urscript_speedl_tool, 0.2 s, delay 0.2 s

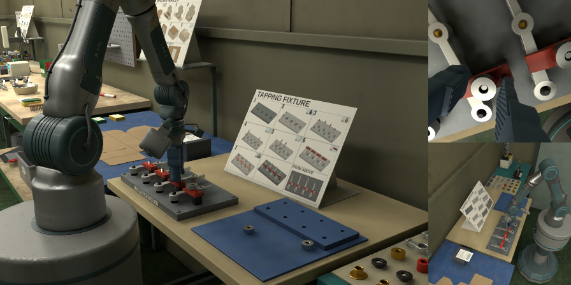R -124 492 1338, -1 100 1, -11 1 -99, 35. Base. Camera 560, -1 28 96, 100 3 0

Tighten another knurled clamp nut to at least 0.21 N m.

speedl(in_tool([0.023, -0.012, 0.005, 0.00, -0.02, -1.61]), a=5)
rq_move(255)
set_base([0.000, 0.000, 0.00])
